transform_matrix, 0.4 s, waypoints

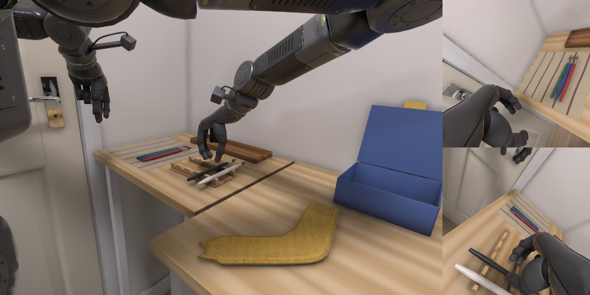R 356 -404 58, 0 0 -100, 79 61 0, 19, tips 15 30 125, 24 64 125, 6 63 125, -10 41 66, -21 39 59. L 431 -127 154, 0 0 -100, -100 -5 0, 38, tips 15 -21 124, 24 -73 125, 6 -73 125, -10 -40 66, -21 -39 60. Base. Camera -242 -285 273, 93 -22 -30, -22 -97 3
right matrix: -0.612 0.791 0.005 0.356 0.791 0.612 -0.005 -0.404 -0.007 0.001 -1.000 0.058; gripper: 0.019; thumb: 0.015 0.030 0.125; index: 0.024 0.064 0.125; middle: 0.006 0.063 0.125; ring: -0.010 0.041 0.066; little: -0.021 0.039 0.059
left matrix: 0.054 -0.999 0.000 0.431 -0.999 -0.054 0.000 -0.127 0.000 0.000 -1.000 0.154; gripper: 0.038; thumb: 0.015 -0.021 0.124; index: 0.024 -0.073 0.125; middle: 0.006 -0.073 0.125; ring: -0.010 -0.040 0.066; little: -0.021 -0.039 0.060
base: 0.000 0.000 0.000

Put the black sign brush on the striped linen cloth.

right matrix: -0.612 0.791 0.004 0.355 0.791 0.612 -0.005 -0.404 -0.006 0.000 -1.000 0.027; thumb: 0.015 0.029 0.125; ring: -0.010 0.041 0.065
left matrix: 0.054 -0.999 0.000 0.431 -0.999 -0.054 -0.001 -0.127 0.001 0.000 -1.000 0.154; little: -0.021 -0.039 0.059
